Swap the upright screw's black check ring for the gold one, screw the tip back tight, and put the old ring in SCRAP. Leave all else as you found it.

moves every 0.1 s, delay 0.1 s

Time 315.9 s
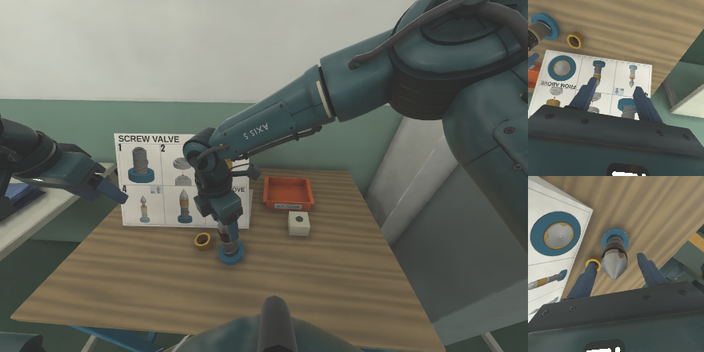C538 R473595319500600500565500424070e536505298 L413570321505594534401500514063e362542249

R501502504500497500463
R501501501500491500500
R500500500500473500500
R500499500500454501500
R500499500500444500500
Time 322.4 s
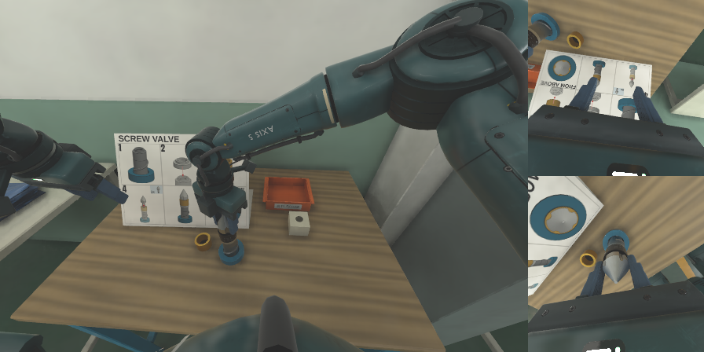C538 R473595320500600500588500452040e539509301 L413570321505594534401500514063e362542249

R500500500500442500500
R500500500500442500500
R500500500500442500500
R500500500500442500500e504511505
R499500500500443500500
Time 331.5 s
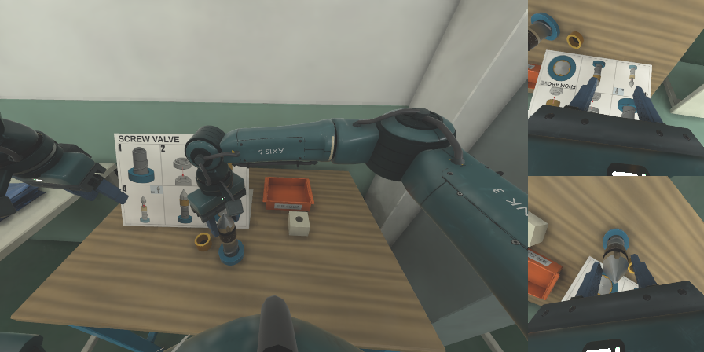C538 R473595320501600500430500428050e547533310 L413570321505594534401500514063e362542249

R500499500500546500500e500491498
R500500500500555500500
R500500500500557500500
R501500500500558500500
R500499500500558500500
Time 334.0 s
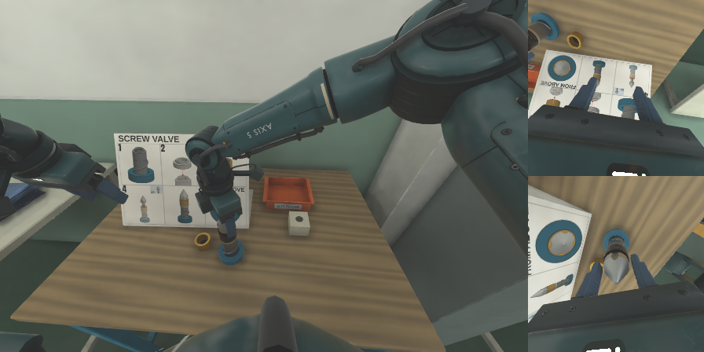C538 R473595320500600500550500414050e537507299 L413570321505594534401500514063e362542249

hold
R500500500500500500500
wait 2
R500500500500497500479
R500500500500491500500
R500500500500472500500
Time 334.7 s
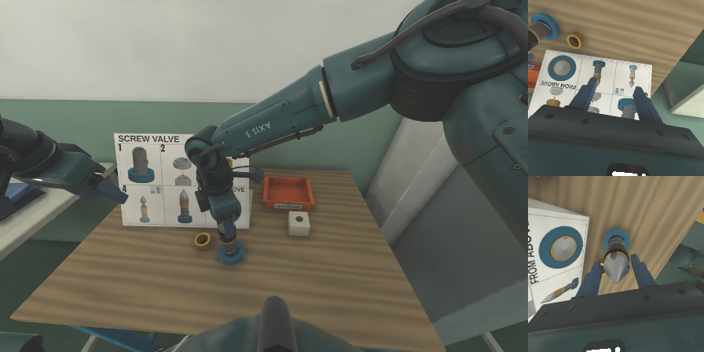C538 R473594320500600500547500412048e537506299 L413570321505594534401500514063e362542249

R500500501500454500500
R500500501500445500500
R500500501500442500500
R499500501500442500500
R499500501500442500500
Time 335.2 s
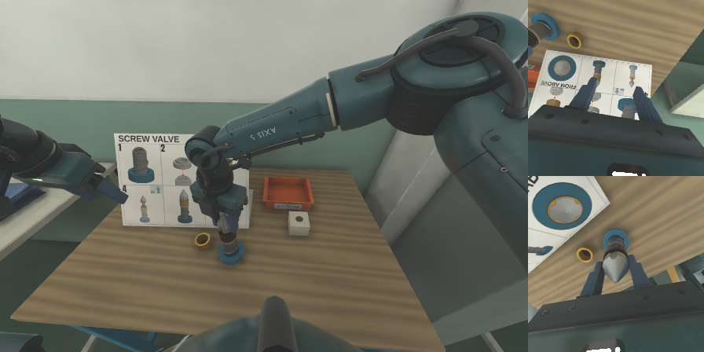C538 R473594320500600500595500470040e541512303 L413570321505594534401500514063e362542249

R499500501500442500500
R499500501500442500500
R499500501500442500500
R499500501500442500500e503510504
R499500500500442500500
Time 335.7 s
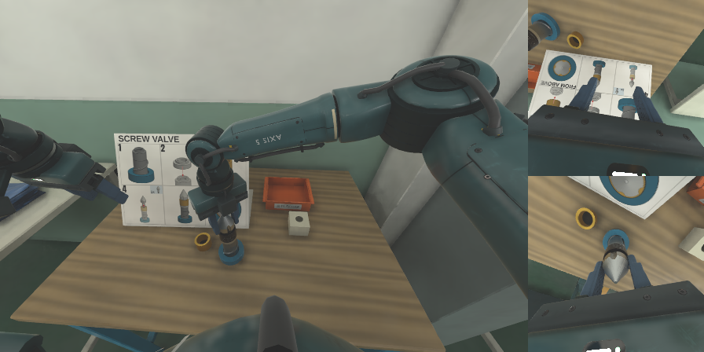C538 R473594320500600500574500568040e544519306 L413570321505594534401500514063e362542249

R499500500500442500500
R499500500500442500500
R499500500500442500500
R499500500500443500500
R499500500500443500500
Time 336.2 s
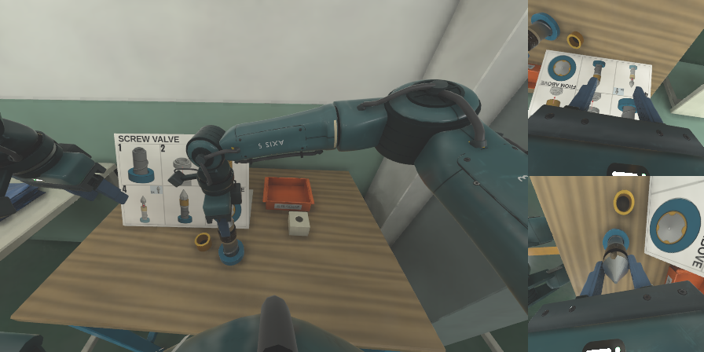C538 R473594320500600500478500598040e546525308 L413570321505594534401500514063e362542249

R499499500500442500500e501505501
R499499500500442500500
R499499500500442500500
R499500500500442500500
R499500499500442500500
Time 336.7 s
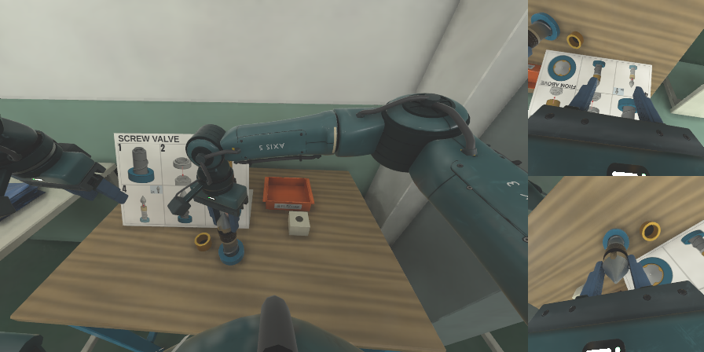C538 R473594320500600500405500531040e547528309 L413570321505594534401500514063e362542249

R499500499500442500500
R499500499500442500500
R500500500500446500500
R500500500500466500500
R500500500500487500500
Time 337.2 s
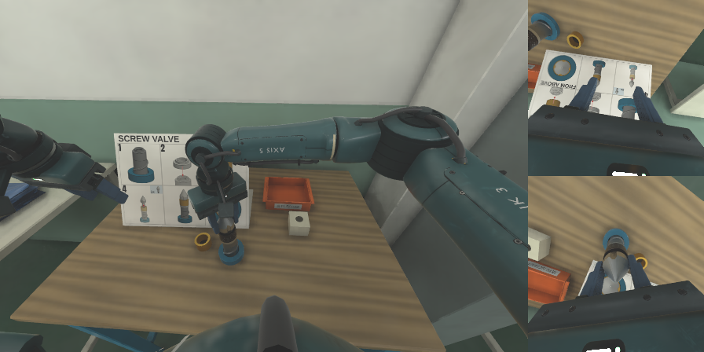C538 R473594320500600500425500434040e547532310 L413570321505594534401500514063e362542249

hold
hold
R500500500500500500515
R500500500500500500510
hold
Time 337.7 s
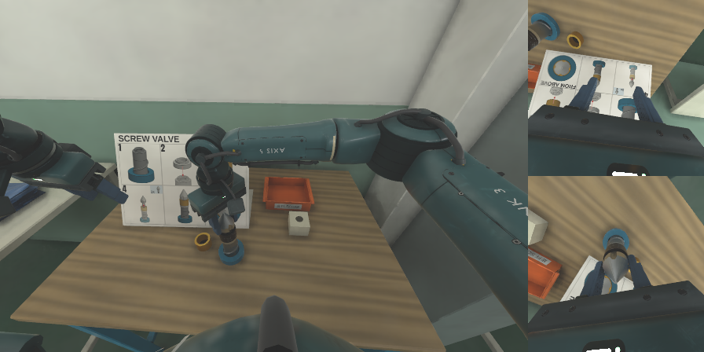C538 R473594320500600500433500426040e547533310 L413570321505594534401500514063e362542249

hold
R500500500500503500500
R500500500500522500500
R500500500500543500500e498493499
R500500500500553500500
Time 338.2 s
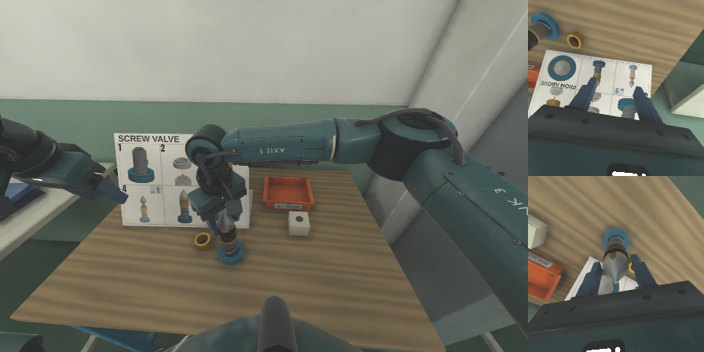C538 R473594320500600500424500435050e547533310 L413570321505594534401500514063e362542249

R500500500500555500500
R500500500500555500500
R500500500500555500500
R500500500500555500500e499491498
R499500500500555500500
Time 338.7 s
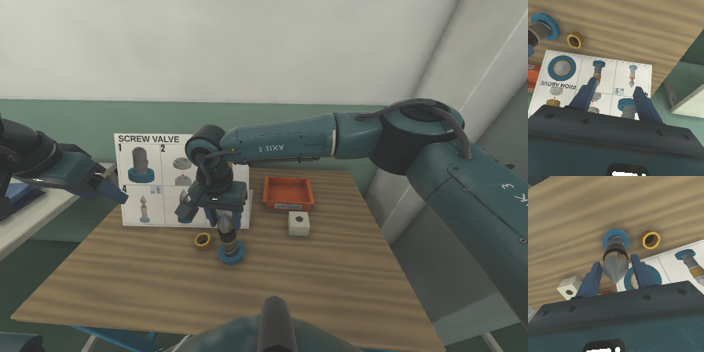C538 R473594321500600500404500527050e546529309 L413570321505594534401500514063e362542249

R500499500500555500500
R500500500500555501500
R500500501500555500500
R500500500500555500500
R500500499500555500500e498487496
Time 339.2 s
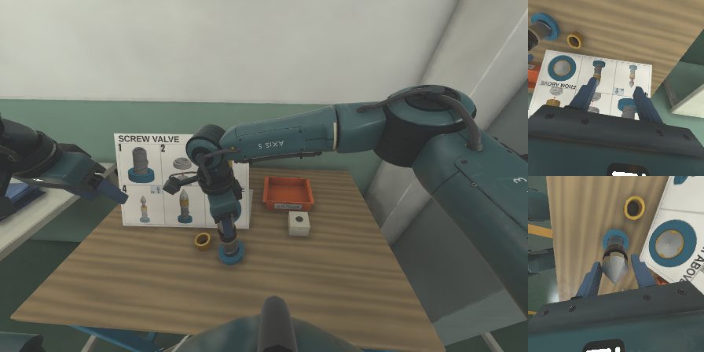C538 R473594321500600500470500596050e546525308 L413570321505594534401500514063e362542249

R501500499500555500500
R500500500500555500500
R500500500500555500500
R500500500500555500500
R500500500500555500500
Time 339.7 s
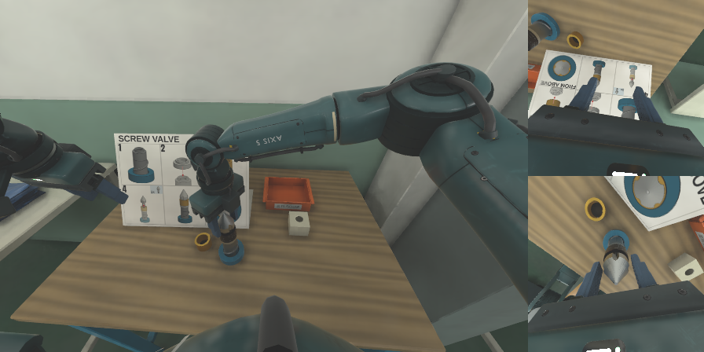C538 R473594320500600500564500577050e544519306 L413570321505594534401500514063e362542249

R500500500500555500500
R500499500500556500500
R500499500500555500500e493484492
R500500500500555500500
R500500500500555500500
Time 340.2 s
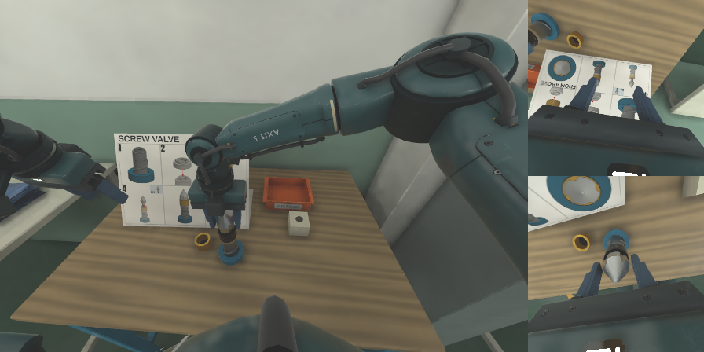C538 R473594320500600500599500487050e542513303 L413570321505594534401500514063e362542249

R500500500500555500500
R500500500500555500500
R500500500500551500500
R500500500500533500500
R500500500500513500500
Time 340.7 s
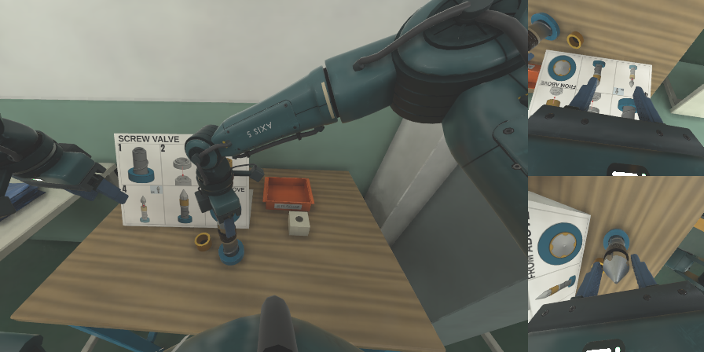C538 R473594320500600500544500410050e537506299 L413570321505594534401500514063e362542249

hold
hold
R500500500500497500479
R500500500500490500500
R500500500500472500500
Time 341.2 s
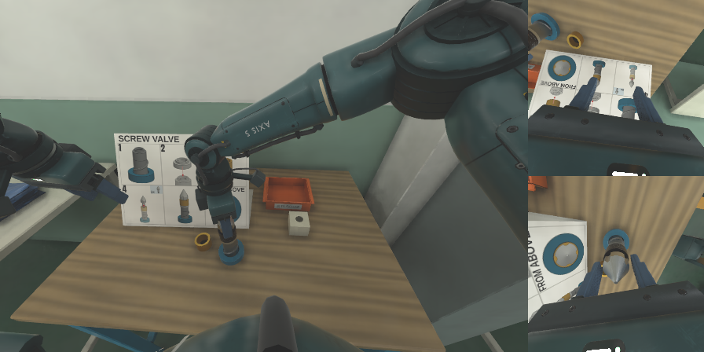C538 R473594320500600500535500406045e537505298 L413570321505594534401500514063e362542249

R500500500500454500500
R500499500500445500500
R500499501500443500500
R500499501500443500500
R499499501500443500500
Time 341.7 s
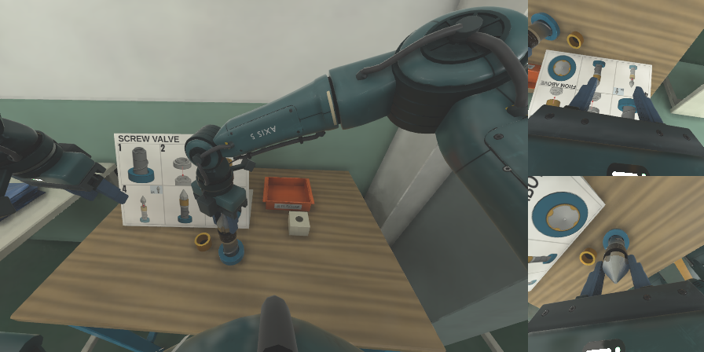C538 R473594320500600500591500458040e541511302 L413570321505594534401500514063e362542249

R499499501500443500500
R500499501500443500500
R499499501500442500500
R499499501500442500500
R499499501500443500500e502508503
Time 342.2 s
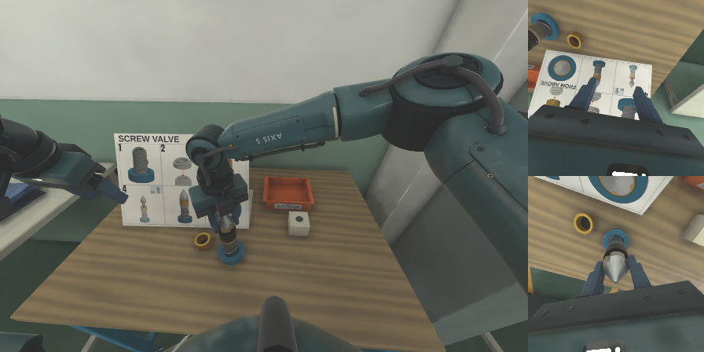C538 R473594320500600500582500557040e544519306 L413570321505594534401500514063e362542249

R499499501500443500500
R499499501500443500500
R499499500500443500500
R499499500500442500500
R499499500500442500500
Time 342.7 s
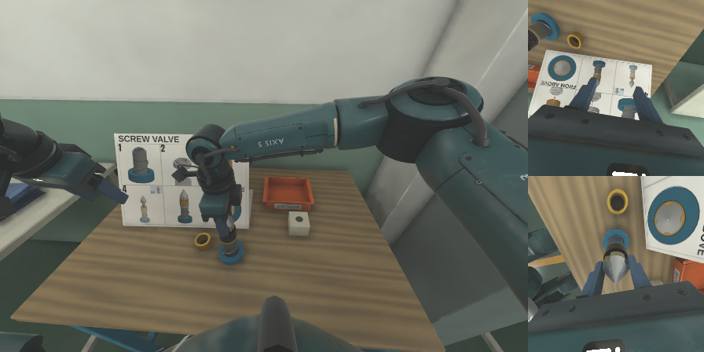C538 R473594320500600500493500600040e546524308 L413570321505594534401500514063e362542249

R499499500500442500500
R499499500500443500500
R499499500500443500500
R499499500500443500500e499505501
R499499500500442500500
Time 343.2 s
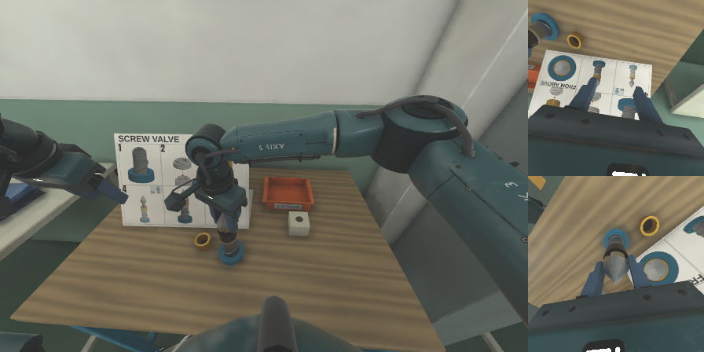C538 R473594320500600500411500545040e547529309 L413570321505594534401500514063e362542249

R499499499500442500500
R499500499500442500500
R500500499500443500500
R500500499500443500500
R500499499500446500500
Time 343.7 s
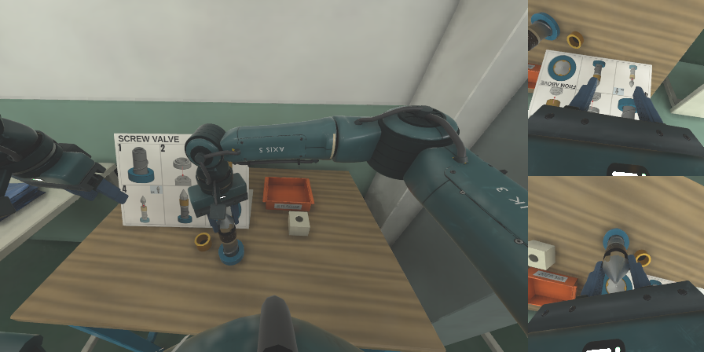C538 R473594320500600500416500445040e547532309 L413570321505594534401500514063e362542249

R500500499500465500500
hold
hold
hold
hold
R501500500500498500500
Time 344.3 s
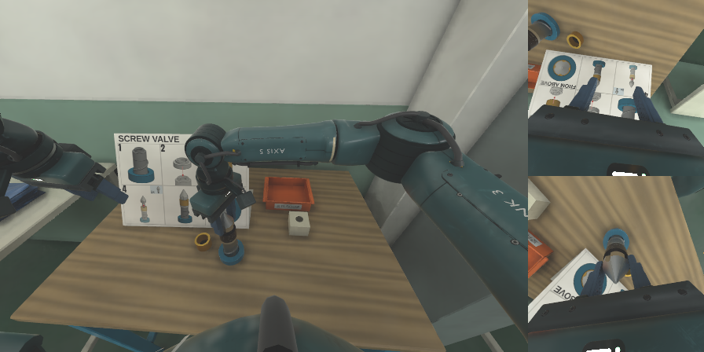C538 R473594320500600500454500411040e547534310 L413570321505594534401500514063e362542249

R501500500500489500500
R500499500500482500500
R500496500500486500500
R500493500
R500493500500499500500
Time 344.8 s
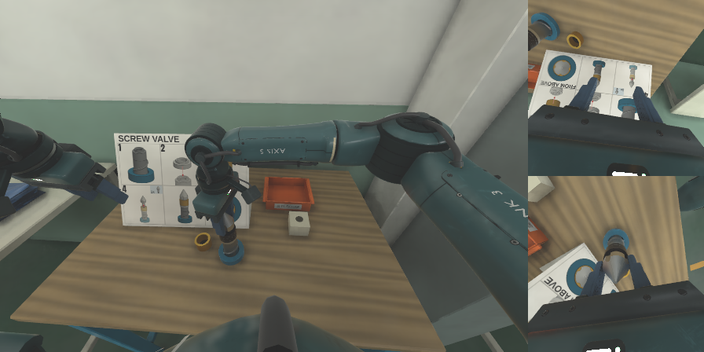C538 R473593320500600500472500404040e547534310 L413570321505594534401500514063e362542249

hold
R500497500
hold
hold
hold
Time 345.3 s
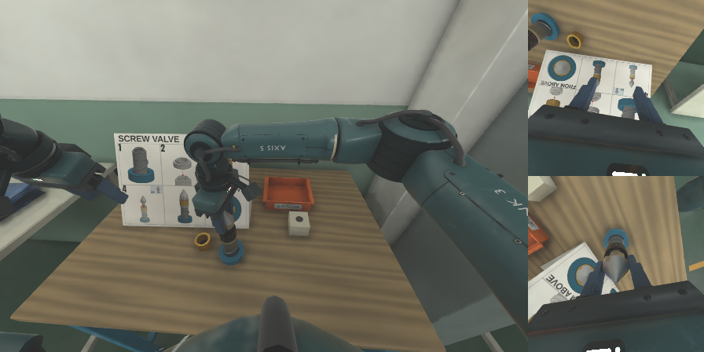C538 R473592320500600500472500404040e547533310 L413570321505594534401500514063e362542249

R500488500500502500500
R500477500500505500500e499486498 L502500500
R500469500500507500500e498482497 L511503500
R501469500500508500500e500481496 L523506500
R509472498500507500500 L535510501
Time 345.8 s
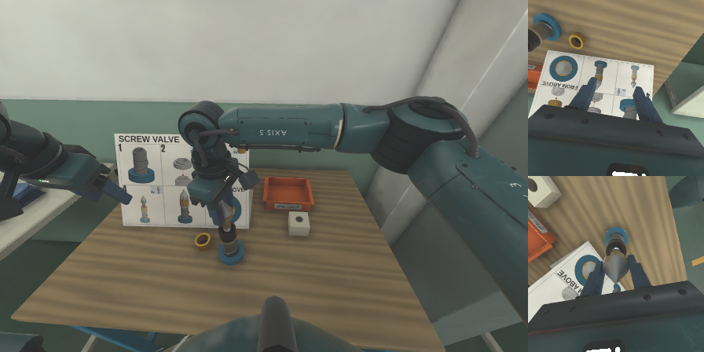C538 R473583320500600500465500406040e547529309 L416571321505594534401500514063e362541250

R520476497500506500500 L544511501500501500500
R534486494500504500500 L551512501
R545494491500503500500 L553512501
R551499489500502500500 L554512500
R552500489499502500500 L553512500
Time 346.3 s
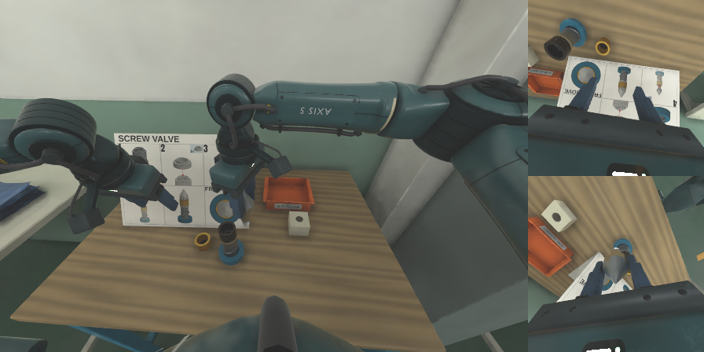C538 R489575317500600501457501410040e560523308 L441577321505594534401500514063e368535270

R553500489499502499500 L554512500e538486552
R552500489500502499500 L554514500e542486549
R550499490500502500500 L550516499e544494544
R545500491500502500500 L543521499e539501536
R534499492 L527527499e527508523
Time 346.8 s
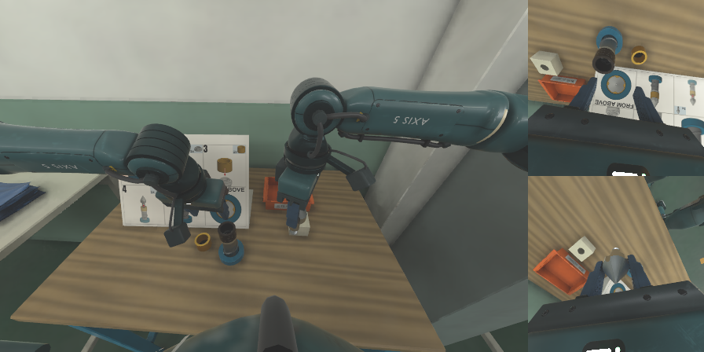C538 R515575312500600500454500411040e587525301 L468585321505594534401500514063e388529296

R522499493499501499500 L512531499e515515513
R510498496 L503529499e504516506
R503499499 L500524500
L499520500
L499515500
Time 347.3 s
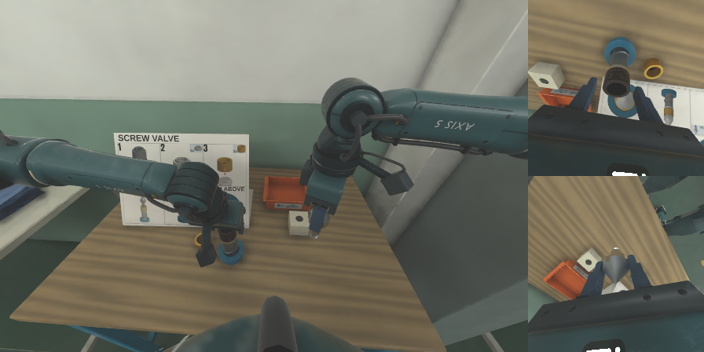C538 R524575309501600500452500412040e597526295 L473599321505594534401500514063e396534304

L499509499
R500499500 L500503500
hold
L500500500
L500500500500500500470
hold
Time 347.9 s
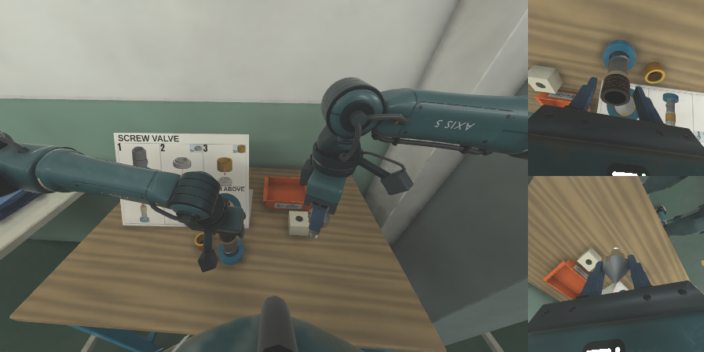C538 R524575309501600500452500412040e597526295 L473602321505594534401500514063e396537304

hold
hold
hold
hold
L500498500
L500492500
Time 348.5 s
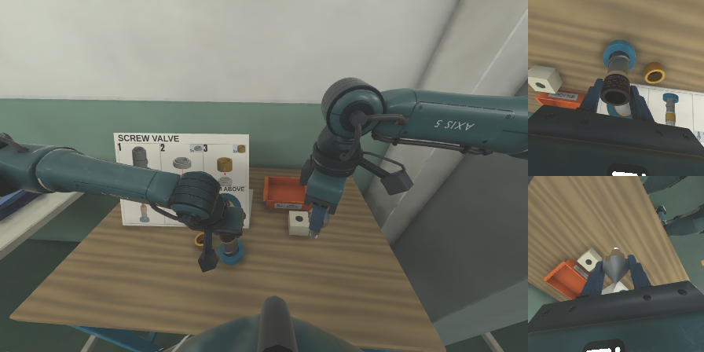C538 R524575309501600500452500412040e597526295 L473602321505594534401500514044e396537304

L500484500
L503476504
L509472512500501500500
L519482525
L528496537500502500500
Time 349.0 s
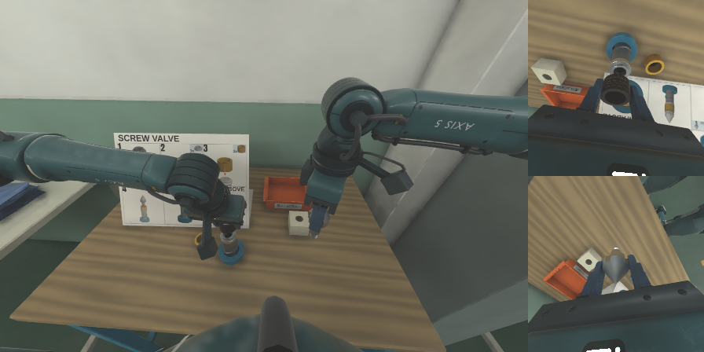C538 R524575309501600500452500412040e597526295 L475593323505594534401500515044e397532304

L533505542500502500500
L534507542501502500500
L535506541501503500500
L536506541
L536507541501502499500
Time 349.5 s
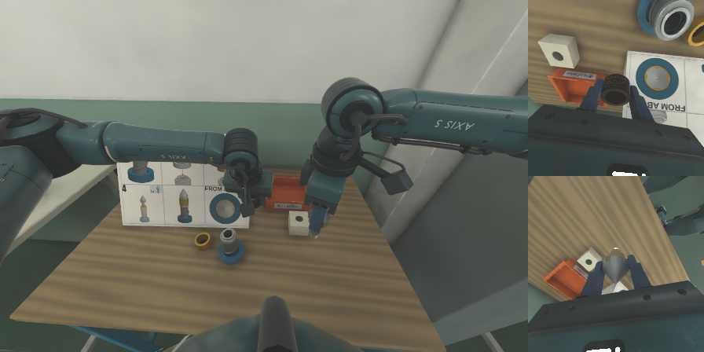C538 R524575309501600500452500412040e597526295 L491594343506594533402500518044e414534312

L535510541501503499500
L534513541
L533516540501502500500
L531518538501502500500
L527518534501503500500
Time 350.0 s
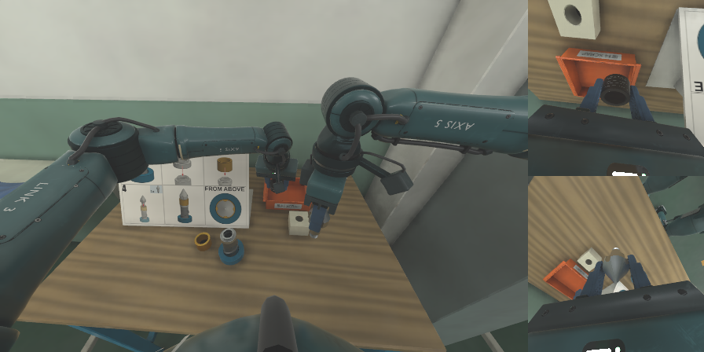C538 R524575309501600500452500412040e597526295 L509600365507594533402500522044e437540317

L521514526
L515510517
L508505508
hold
hold
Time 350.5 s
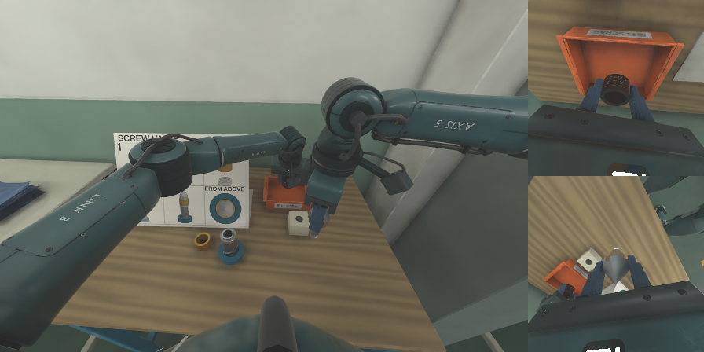C538 R523575309501600500452500412040e597526295 L519607376508594533403500525044e453546316

hold
L500512500
L500525500
L501533500
L501531501
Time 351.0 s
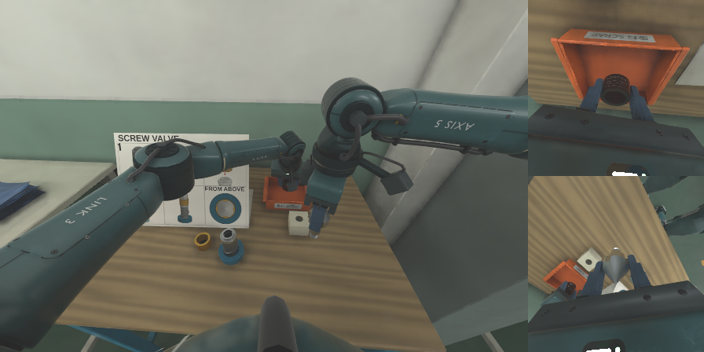C538 R524575309501600500452500412040e597526295 L519612377508594533403500525044e454549316

L501524500
L500516500
L499508500
hold
hold
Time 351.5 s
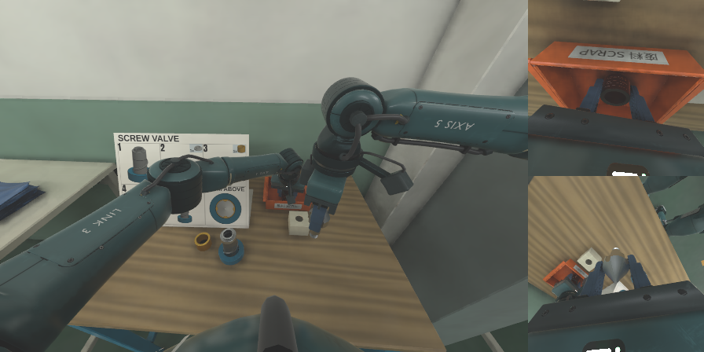C538 R524575309501600500452500412040e597526295 L520623377508594533403500525044e457555314

L500501500500500500522
hold
hold
hold
hold
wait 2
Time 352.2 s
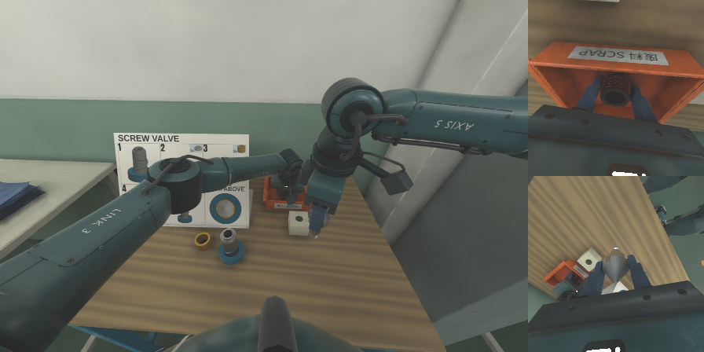C538 R524575309501600500452500412040e597526295 L520624377509594533403500525055e456556314

hold
L500493500
L499482500
L498468499499498500500
L498457497498495500500
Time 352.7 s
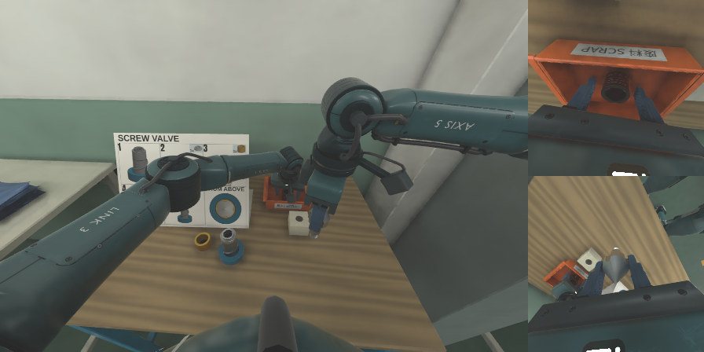C538 R524575309501600500452500412040e597526295 L519621377509594534403500525066e456554315

L494453491497492501500
L484456481496491501500
L474464471495490501500
L467473465495490500500
L464480463495491500500
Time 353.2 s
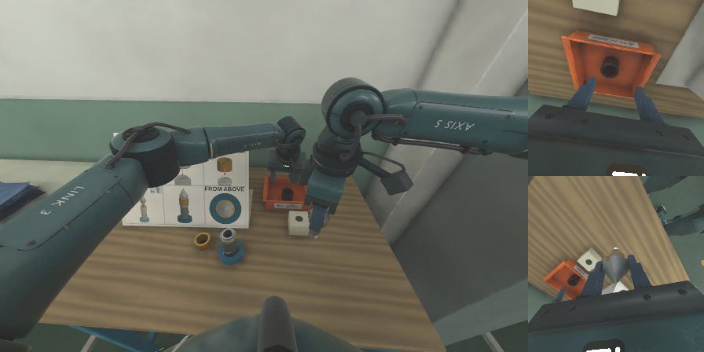C538 R524575309501600500452500412040e597526295 L513599370503596529401500511066e446540317

L463483463495490500500
L462484464495490501500
L460484466495490501500
L458484469495491500500e459487489
L456483470495491499500
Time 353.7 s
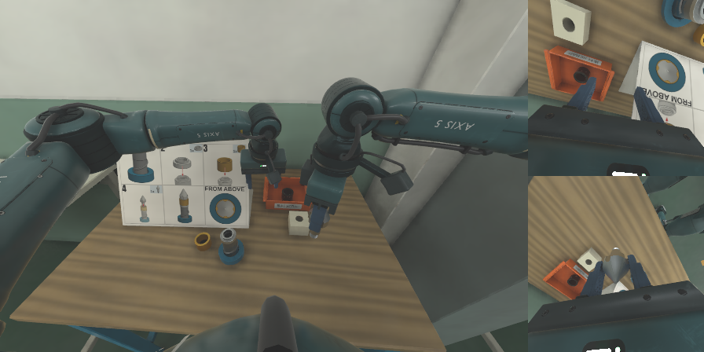C538 R524575309501600500452500412040e597526295 L494589351499597522400500494066e423533315

L454483471495491500500
L453483472495491500500
L452486473495491500500
L451489473495490499500
L454498474495489499500
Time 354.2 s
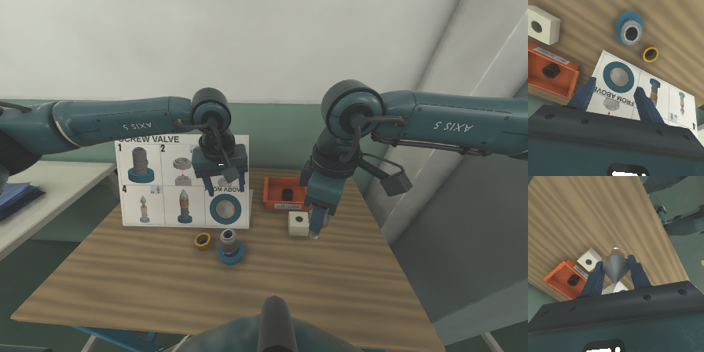C538 R524575309501600500452500412040e597526295 L470581337497599515402500478066e400529305

L458510477495488499500
L468526482494488498500
L479541488494488498500e481517485
L489550494495489498500e492519494
L496551498496491499500e499519501
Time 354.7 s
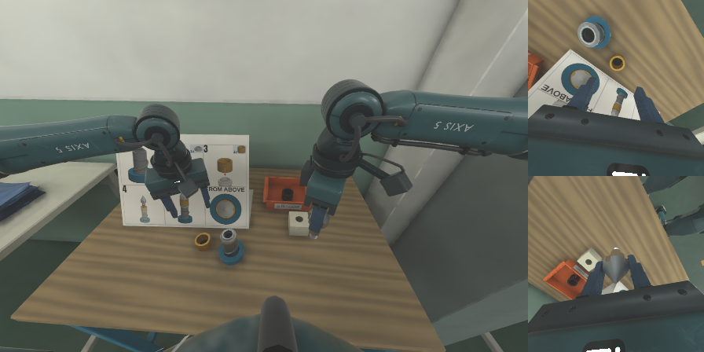C538 R524575309501600500452500412040e597526295 L451589326498600505409500458066e384535293

L500543500497493499500
L501531499498495499500
L500519499499497499500
hold
hold
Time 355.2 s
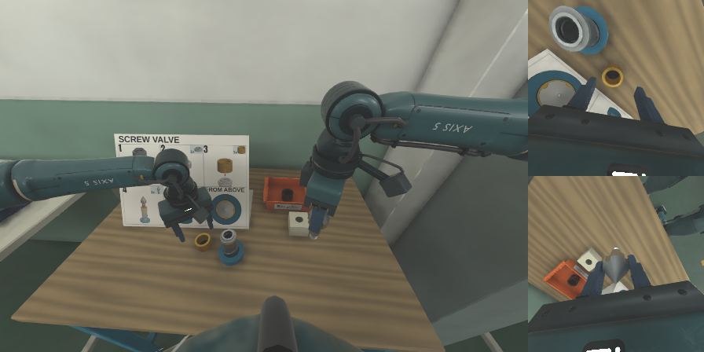C538 R524576309501600500452500412040e597527295 L450609325500600500415500448066e383543293

hold
hold
hold
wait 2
L500507501
L501516502
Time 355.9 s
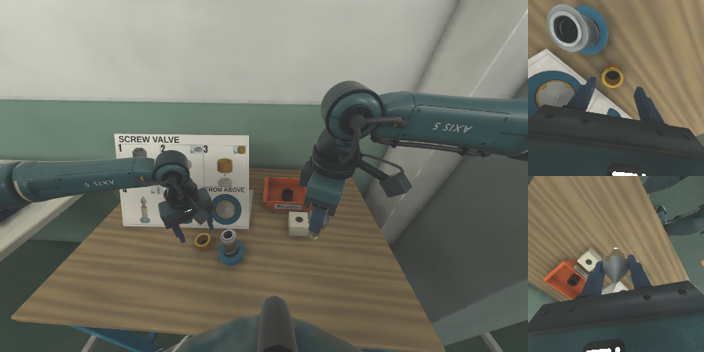C538 R524576309501600500452500412040e597527295 L450610326500600500415500448066e383544293

L501524503
L501527504
L501525503
L501520502
L500516501501499500500
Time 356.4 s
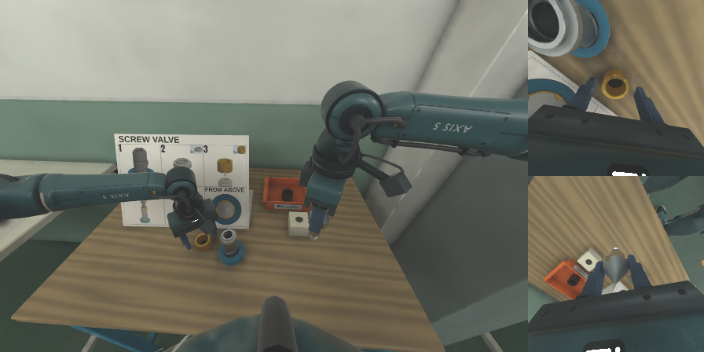C538 R524576309501600500452500412040e597527295 L451622327500600500415500448066e385549295

L500512500
L500507500
L500502500
hold
hold
L500500500500500500467
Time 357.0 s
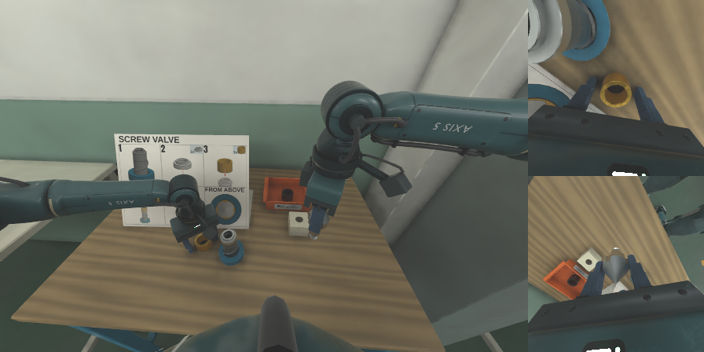C538 R524576309501600500452500412040e597527295 L451626327500600500415500447066e386551295

hold
hold
hold
hold
hold
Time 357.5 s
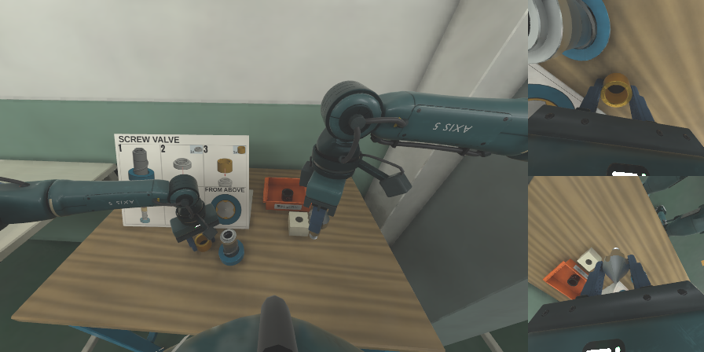C538 R524576309501600500452500412040e597527295 L451626327500600500415500447044e386551295

L500493500500503500500
L500481500500507500500
L500466500500511500500
L500453499500514500500e495478497
L501447497500517500500e496475496
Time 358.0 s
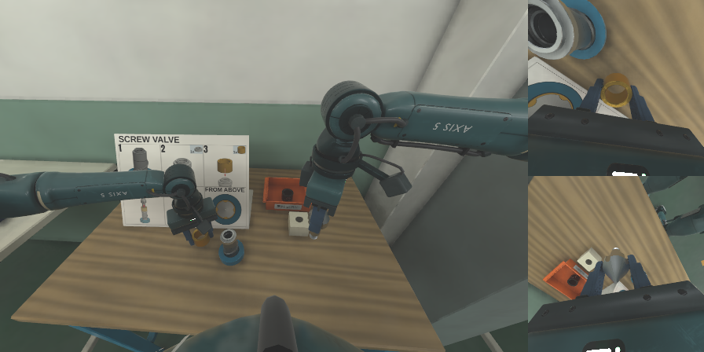C538 R524576309501600500452500412040e597527295 L451616327500600500409500458044e385548295

L502449495500519500500e498478497
L507456493500519500500e500482499
L514464492499519500500
L526475490499519500500
L540485491500519500500
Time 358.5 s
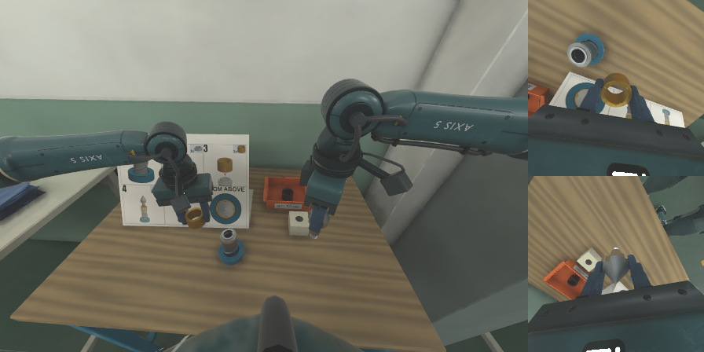C538 R524575309501600500452500412040e597526295 L455593324500600500400500490044e385537294

L544498491500517500500
L538510493500513500500
L525517495500508500500
L512520498500504500500
L504516499
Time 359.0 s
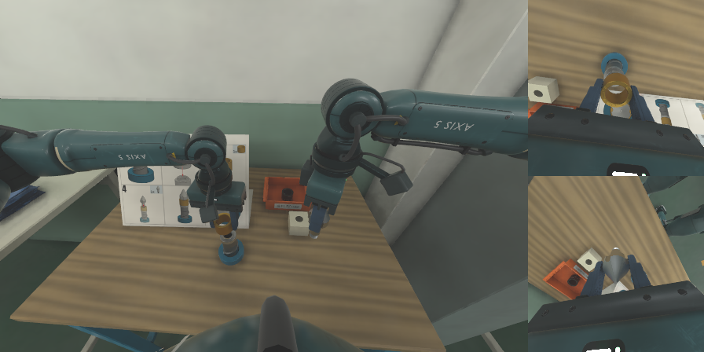C538 R524575309501600500452500412040e597526295 L473595320499600500401499514044e399536305

hold
hold
hold
L500501501
L500504501e500497500
L500506501
